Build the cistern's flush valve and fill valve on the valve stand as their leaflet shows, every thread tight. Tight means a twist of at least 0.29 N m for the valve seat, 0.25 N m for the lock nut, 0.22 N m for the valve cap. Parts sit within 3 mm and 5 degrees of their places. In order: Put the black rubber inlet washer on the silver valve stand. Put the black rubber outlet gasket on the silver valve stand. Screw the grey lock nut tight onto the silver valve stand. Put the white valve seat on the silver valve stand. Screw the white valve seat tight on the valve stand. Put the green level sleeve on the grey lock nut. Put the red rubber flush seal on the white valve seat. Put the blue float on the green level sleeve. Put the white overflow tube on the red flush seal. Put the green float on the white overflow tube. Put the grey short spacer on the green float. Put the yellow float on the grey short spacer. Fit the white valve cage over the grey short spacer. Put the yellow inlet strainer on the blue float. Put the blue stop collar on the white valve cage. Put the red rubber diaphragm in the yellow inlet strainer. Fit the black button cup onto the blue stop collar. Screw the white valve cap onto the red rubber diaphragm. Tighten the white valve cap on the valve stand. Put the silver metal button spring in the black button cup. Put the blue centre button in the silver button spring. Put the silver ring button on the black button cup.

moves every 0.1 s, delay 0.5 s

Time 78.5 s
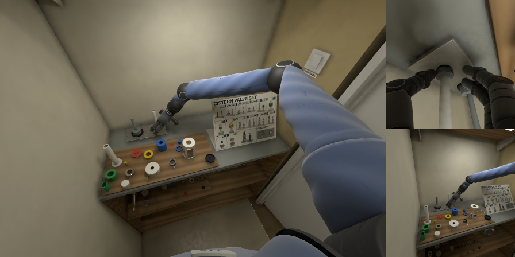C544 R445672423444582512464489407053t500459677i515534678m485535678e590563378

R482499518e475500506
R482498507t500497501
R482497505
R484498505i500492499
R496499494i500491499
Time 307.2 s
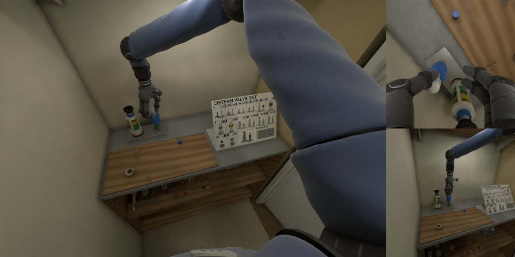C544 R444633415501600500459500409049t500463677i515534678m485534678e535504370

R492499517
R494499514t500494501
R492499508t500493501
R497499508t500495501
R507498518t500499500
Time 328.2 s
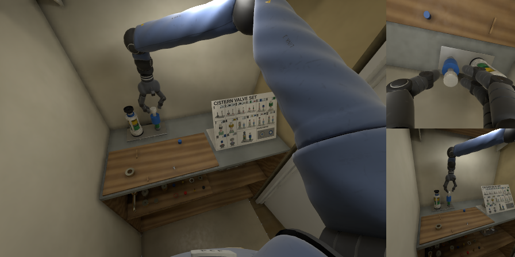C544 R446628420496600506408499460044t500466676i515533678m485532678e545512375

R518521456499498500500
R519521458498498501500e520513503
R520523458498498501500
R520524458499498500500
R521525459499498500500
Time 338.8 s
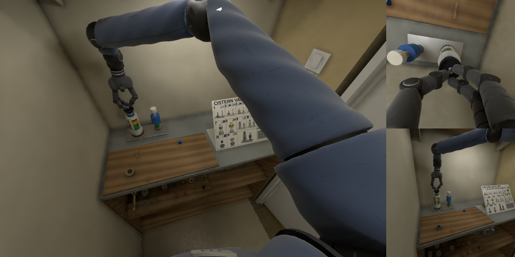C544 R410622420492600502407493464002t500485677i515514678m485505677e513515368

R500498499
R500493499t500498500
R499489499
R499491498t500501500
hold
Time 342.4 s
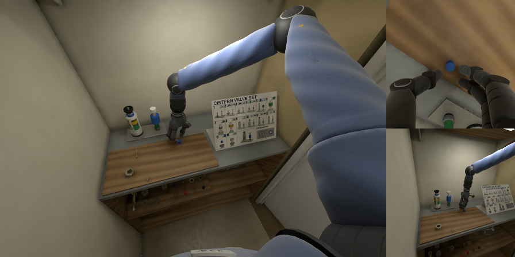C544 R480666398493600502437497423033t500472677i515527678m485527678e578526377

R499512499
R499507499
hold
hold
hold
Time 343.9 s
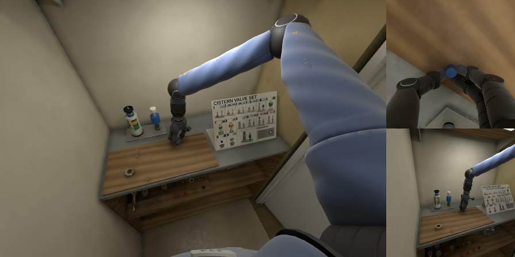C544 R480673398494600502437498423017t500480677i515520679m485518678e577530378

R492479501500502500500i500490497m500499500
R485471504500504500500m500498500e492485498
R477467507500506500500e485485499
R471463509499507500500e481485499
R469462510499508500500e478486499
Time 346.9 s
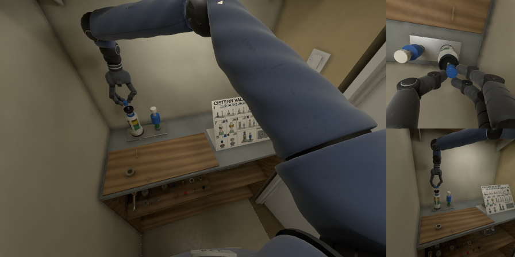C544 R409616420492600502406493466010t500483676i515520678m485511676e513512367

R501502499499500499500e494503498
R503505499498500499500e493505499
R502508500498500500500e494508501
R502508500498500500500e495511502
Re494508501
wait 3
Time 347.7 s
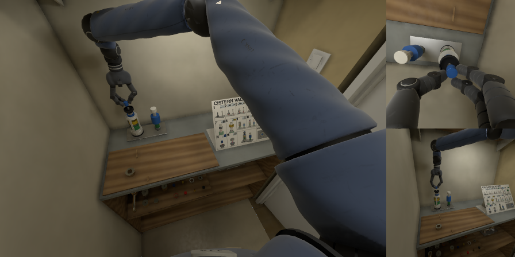C544 R410617420492600501406493466010t500483676i515520678m485511676e512512367

hold
R499500499
R499501499
R500502499
R500503499
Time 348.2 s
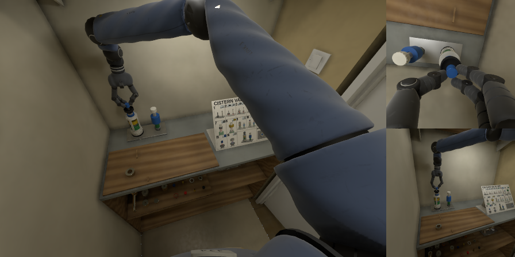C544 R411619421492600499406492466010t500483676i515520678m485511676e512514367

R500504498
R499504498
R499503499
R500502499
R500501499
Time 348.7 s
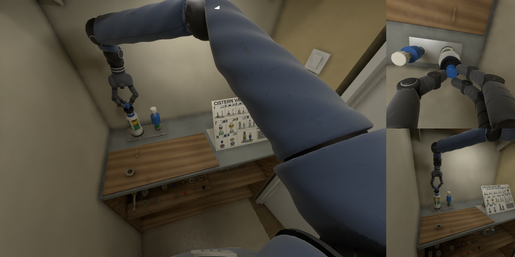C544 R411620421492600499406492466010t500483676i515520678m485511676e512514368

hold
hold
Rt500504499i500491497
Rt500501500i500497499
Rt500499500i500501500m500501500
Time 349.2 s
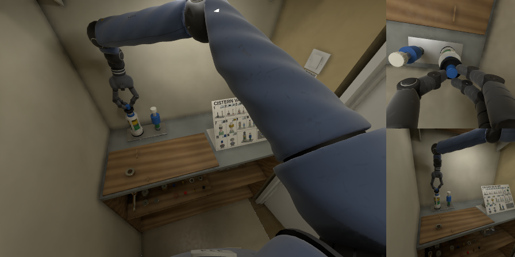C544 R411622421492600499406492466010t500483676i515520678m485511676e512516368

Rt500498500i500502500m500503500
Rt500497500i500503500m500504500
Rt500496500i500503500m500504500
hold
Rt500496500i500500499
Ri500499500
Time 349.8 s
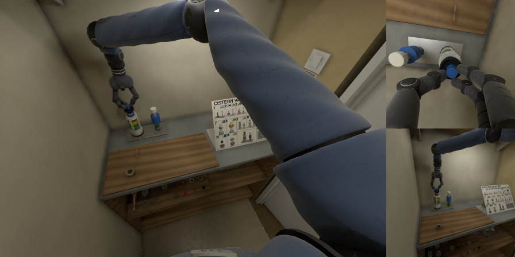C544 R410622421492600499406492466012t500482676i515522679m485512676e512516368

Ri500499500
R500498498
R500493499t500498501
R500489499m500502500
R500491499m500504501
Ri500499500m500505502
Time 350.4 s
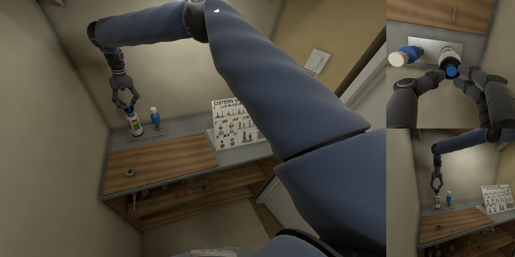C544 R410622421492600499406492466020t500478676i515524678m485516676e512516368

hold
R499499498m500503501
hold
hold
R502498491500495500500t500492500i500508500m500509500
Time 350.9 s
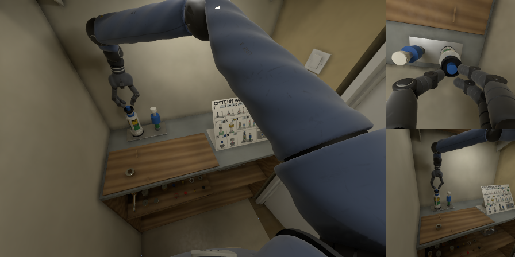C544 R411620421492600499406492466022t500476676i515524678m485518676e512514368

R505499482501490500500t500486500i500515500m500515500
R509504471501485500500i500513500
R512510462501482500500e519493504
R514515455501480500500
R515516452501478500500t500499500
R513519450500477500500
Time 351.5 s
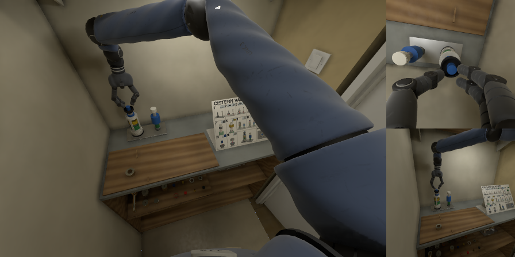C544 R411620420492600499407492464028t500474677i515524678m485524678e513514368

R510520450500477500500
R507522450500478500500e506502502
R504524448501478500500
R500525448501477500500
R498526450500477500500
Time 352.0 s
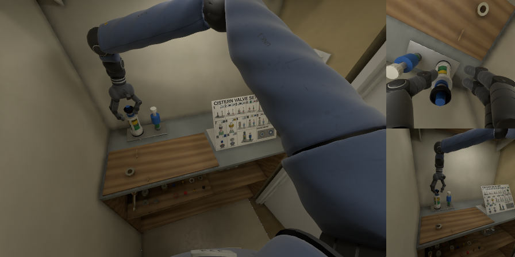C544 R417625400493600499424494435053t500462676i515537678m485537678e525509370

R498526450500478500500e486507499
R498527449501478500500
R498528452501478500500
R498532458501478500500
R498533470500480501500
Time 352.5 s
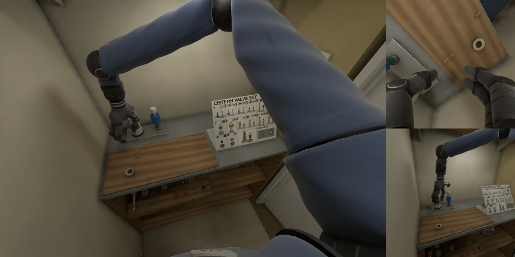C544 R421638374493600499457496410053t500462676i515537678m485537678e528510371

R499534481500483501500e485518500
R499527491500488500500e488514500
R500518496501493500500
R500508498
hold
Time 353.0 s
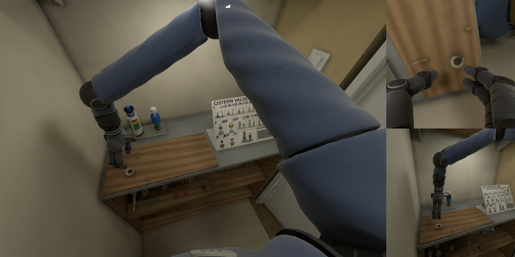C544 R420654349494600498497498400053t500462676i515537678m485537678e518515370

R500499499500500500500
hold
R500500500
R499506501
R499513501
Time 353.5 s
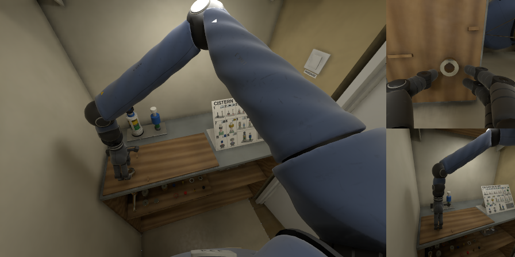C544 R420667344494600498517499401053t500462676i515537678m485537678e513521370

R499515501
R499512500
R499507499
hold
hold
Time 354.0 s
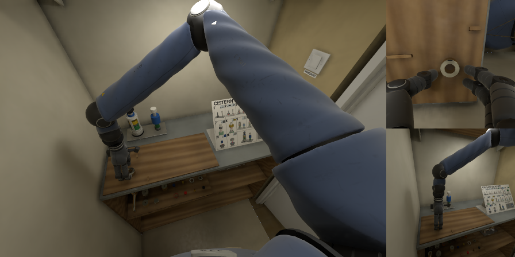C544 R419669345494600497517498401053t500462676i515537678m485537678e513522371

hold
Rt500508500i500491500m500492500
Rt500512500i500487500m500488500
Rt500512500m500488500
Rt500501499i500498499m500499499
Rt500504498i500496498m500500499
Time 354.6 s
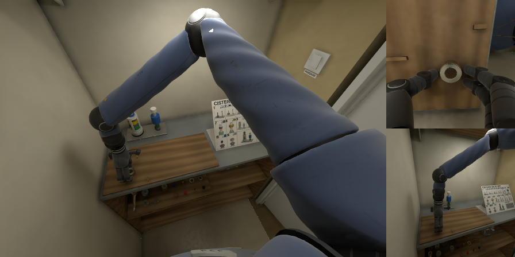C544 R419673345494600497517498401053t500462676i515537678m485537678e512526371

Rt500507497i500492497m500498499
Rt500508498m500497499
Rt500509498i500490498m500495499
R499493501500502500500
R499483504500507500500i500489497
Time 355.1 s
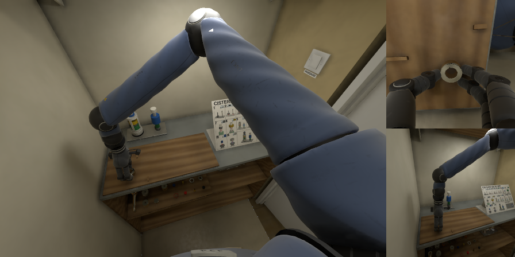C544 R419673345494600497517498401037t500469677i515531679m485527678e512526371

R499473511500512500500i500488497e510486500
R498466518500517500500e512484500
R496461524500520500500e514483500
R495458529500523500500e512483499
R495459531500524499500
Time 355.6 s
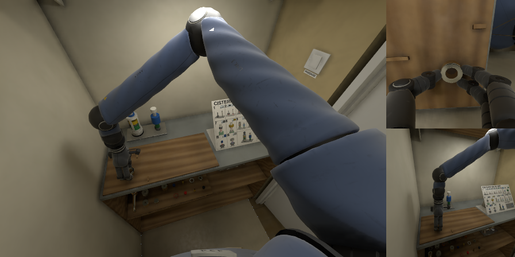C544 R419671345494600497514498401034t500471676i515531679m485524677e512526371

R495458535500524499500
R495460535500524500500
R496462535500524500500
R495465538500524500500e504490498
R494469541501524501500e500494498
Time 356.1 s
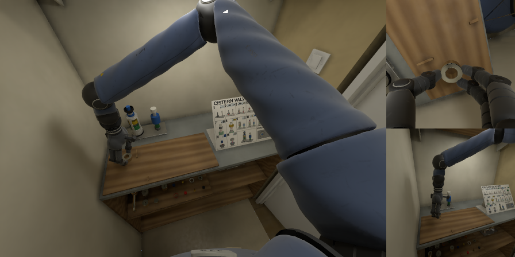C544 R418652358493600500479498402034t500471676i515530678m485524677e519517371

R492472543501524501500e498497498
R492473547500524501500e495500498
R493475548500524501500e491501498
R494477548501524501500e489502498
R494478546501524501500e485503497
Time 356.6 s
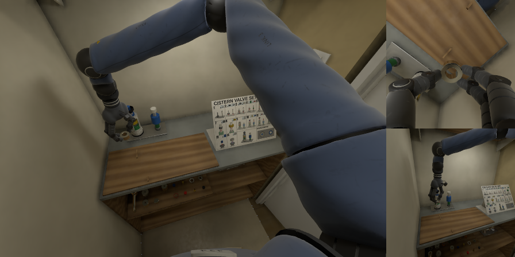C544 R416633378493600502439497421034t500471676i515530678m485524677e524510370

R494479543501523500500e481502494
R494483537501521499500e474495489
R495489529501517498500e471496488
R496495518501513498500e475503492
R497500509500508498500
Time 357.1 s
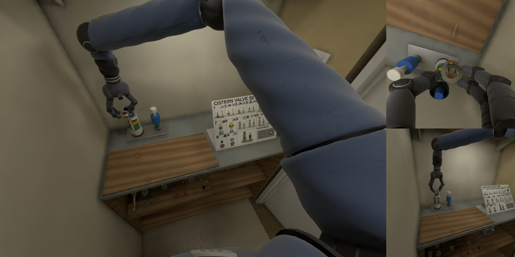C544 R413619404493600505411495455034t500471676i515530678m485524677e522508369

R498501504500504499500
hold
hold
R500498498501500499500
hold
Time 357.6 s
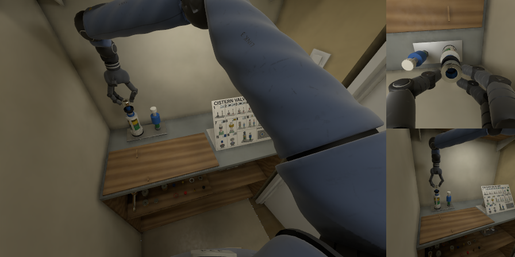C544 R411614420497600506401497486034t500471676i515530678m485524677e511507365

R499499498
R500501498500500501500
R501502498
R502503499499500502500
R500503498
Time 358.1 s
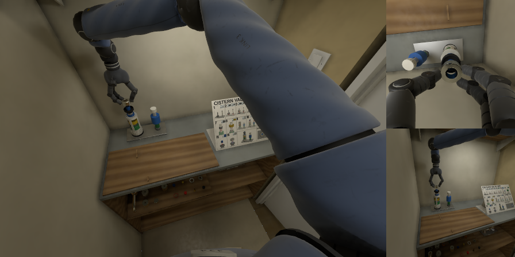C544 R410614421498600506401499488034t500471676i515530678m485524677e508508364

R500504499
R499503499
R499503499
R500503498
R500504498
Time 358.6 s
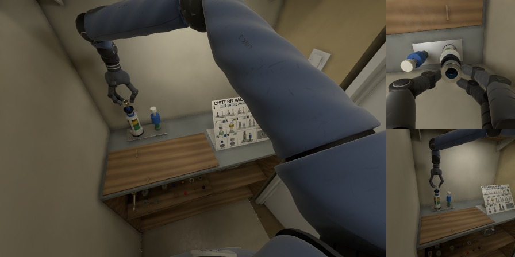C544 R411615420496600505401497489034t500471676i515530678m485524677e510509365

R500504499
R500504499
R500504498
R499503498
hold
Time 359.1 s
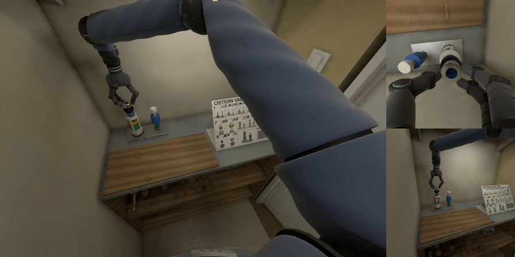C544 R411618420496600505401496489034t500471676i515530678m485524677e511510366

hold
hold
R500500499
R501502499
R501503499500500499500
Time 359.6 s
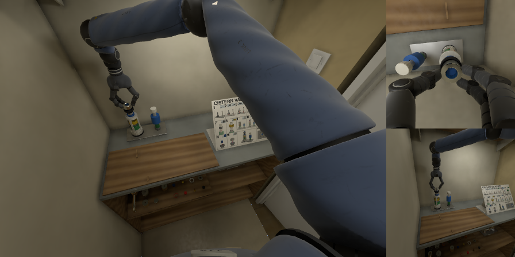C544 R410620420496600505401496489034t500471676i515530678m485524677e511512366

R500504499
R499504498
R500503499
R500502499
hold
R500498499
hold
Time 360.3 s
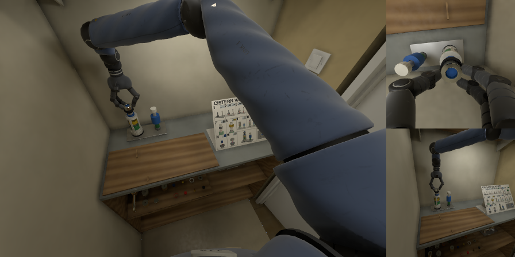C544 R411622420497600505401497488034t500471676i515530678m485524677e510513366

hold
hold
R500499498
hold
hold
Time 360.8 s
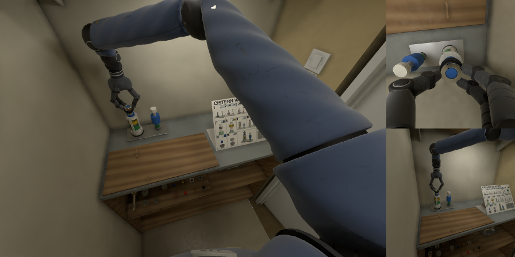C544 R411623420496600505401497489034t500471676i515530678m485524677e510514367

R499496499499500500500
R499494498
R499494498499500500500
R500499498
R500502499
R499504499
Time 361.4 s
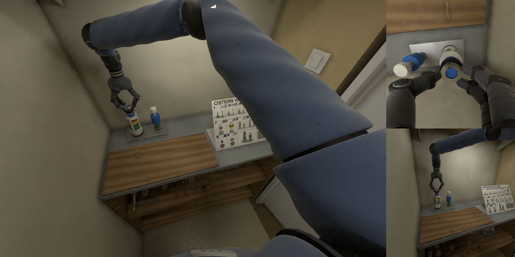C544 R411623420496600505401497489034t500471676i515530678m485524677e510513367

R499503499
R500504498
R500503498
R500498499
R500498499
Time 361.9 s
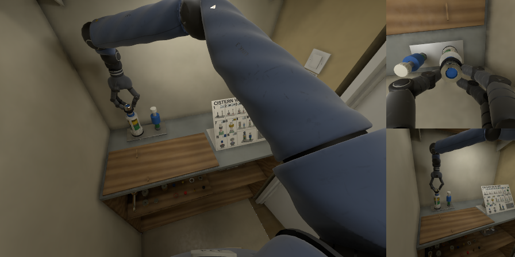C544 R411622420496600504401497489034t500471676i515530678m485524677e510514366

hold
hold
hold
hold
Rt500506499i500492498
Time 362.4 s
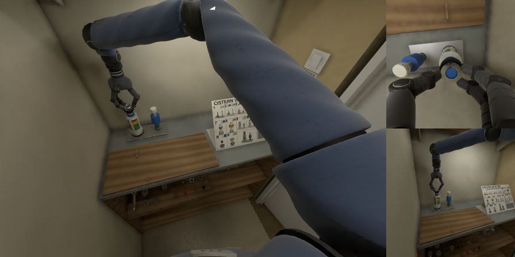C544 R411623421496600504401496489034t500471676i515530678m485524677e510514367

Rt500502500i500498500m500499500
Rt500499500i500501500m500501500
Rt500498500i500502500m500503500
Rt500497500i500503500m500504500
Rt500496499i500504499m500506500
Rt500494500i500505500m500509501
Rm500509501
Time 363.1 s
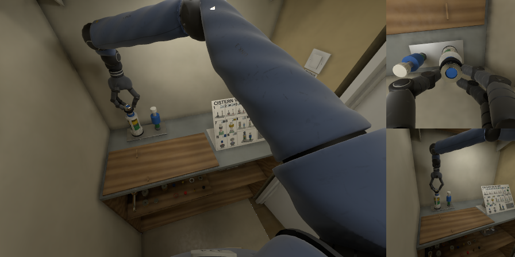C544 R411623420496600504401497489035t500470677i515531679m485524677e510514367

Ri500502500
hold
Rt500499500
hold
R500498498
